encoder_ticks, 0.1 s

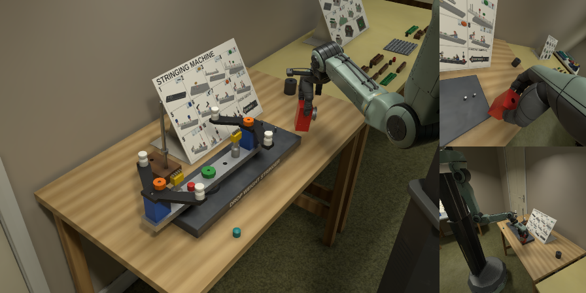R joints -11 0 99 -17 -65 28, 574 63 153, 0 0 -100, 97 -25 -1, 46, tips 19 23 148, 30 88 150, 8 88 149, -14 52 67. Torso joints 823. Base. Camera -588 579 895, 79 -16 -59, -19 -98 1
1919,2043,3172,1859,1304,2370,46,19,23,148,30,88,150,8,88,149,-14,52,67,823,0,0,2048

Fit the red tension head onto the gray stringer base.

1865,2061,3154,1776,1250,2527,31,22,56,139,29,71,146,8,74,145,-14,52,67,824,0,0,2048
